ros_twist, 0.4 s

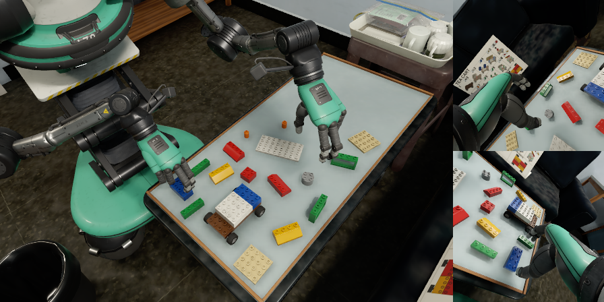R 378 19 86, 0 0 -100, 100 6 0, 74, tips 15 3 125, 24 91 126, 6 92 125, -10 40 66, -21 39 60. L 587 263 187, -1 0 -100, -98 22 1, 78, tips 15 0 124, 23 -94 125, 6 -93 126, -10 -40 66, -22 -40 59. Camera 837 -145 699, -54 38 -76, 65 76 -8

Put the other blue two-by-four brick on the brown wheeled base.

right_twist: {linear: {x: -0.016, y: 0.006, z: -0.020}, angular: {x: 0.00, y: 0.00, z: 0.00}}
right_gripper: {position: 0.074}
right_thumb: {thumb_x: 0.000, thumb_y: 0.000, thumb_z: 0.000}
right_index: {index_x: 0.000, index_y: 0.000, index_z: 0.000}
right_middle: {middle_x: 0.000, middle_y: 0.000, middle_z: 0.000}
right_ring: {ring_x: 0.000, ring_y: 0.000, ring_z: 0.000}
right_little: {little_x: 0.000, little_y: 0.000, little_z: 0.000}
left_twist: {linear: {x: 0.000, y: 0.000, z: 0.000}, angular: {x: 0.00, y: 0.00, z: 0.00}}
left_gripper: {position: 0.078}
left_thumb: {thumb_x: 0.000, thumb_y: 0.000, thumb_z: 0.000}
left_index: {index_x: 0.000, index_y: 0.000, index_z: 0.000}
left_middle: {middle_x: 0.000, middle_y: 0.000, middle_z: 0.000}
left_ring: {ring_x: 0.000, ring_y: 0.000, ring_z: 0.000}
left_little: {little_x: 0.000, little_y: 0.000, little_z: 0.000}
